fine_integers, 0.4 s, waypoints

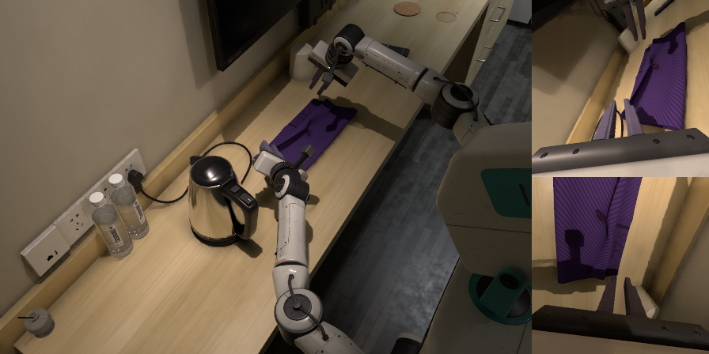R 688 -546 824, 44 -21 -88, 90 5 44, 18. L 684 -268 815, 67 -64 -38, -70 -39 -59, 18. Camera 151 481 1739, 39 -53 -75, -84 -54 -5
68846,-54602,82400,18803,18776,2302,1780,68407,-26799,81504,19245,-17130,17349,1784

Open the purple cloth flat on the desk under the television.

68721,-54219,82486,19044,18593,2491,1480,67906,-26522,81693,19330,-17197,17190,1784
